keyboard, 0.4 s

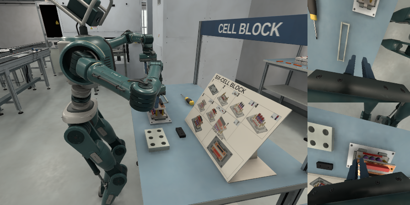R 8 387 809, -1 100 0, -58 0 82, 7. L -39 283 1122, 0 100 0, -98 0 -18, 20. Base. Camera 484, 0 42 91, 100 1 0

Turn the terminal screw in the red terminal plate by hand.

R> z15
